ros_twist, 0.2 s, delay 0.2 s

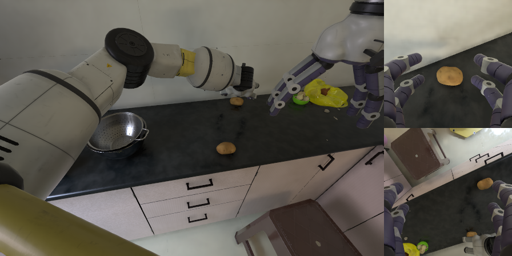R 649 -187 1181, 0 0 -100, -9 100 0, 202, tips 29 -117 235, 29 116 235, -29 116 235, -29 -116 235. L 1120 60 965, 81 6 -59, 7 -100 0, 121, tips 29 73 235, 29 -73 235, -29 -73 235, -29 73 235. Camera 150 28 1453, 71 25 -66, 34 -94 0

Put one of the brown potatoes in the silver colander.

right_twist: {linear: {x: 0.000, y: 0.000, z: 0.000}, angular: {x: 0.00, y: 0.00, z: 0.00}}
right_gripper: {position: 0.202}
right_thumb: {thumb_x: 0.000, thumb_y: 0.000, thumb_z: 0.000}
right_index: {index_x: 0.000, index_y: 0.000, index_z: 0.000}
right_middle: {middle_x: 0.000, middle_y: 0.000, middle_z: 0.000}
right_ring: {ring_x: 0.000, ring_y: 0.000, ring_z: 0.000}
left_twist: {linear: {x: 0.019, y: -0.021, z: -0.009}, angular: {x: 0.03, y: 0.01, z: 0.45}}
left_gripper: {position: 0.121}
left_thumb: {thumb_x: 0.000, thumb_y: 0.000, thumb_z: 0.000}
left_index: {index_x: 0.000, index_y: 0.000, index_z: 0.000}
left_middle: {middle_x: 0.000, middle_y: 0.000, middle_z: 0.000}
left_ring: {ring_x: 0.000, ring_y: 0.000, ring_z: 0.000}
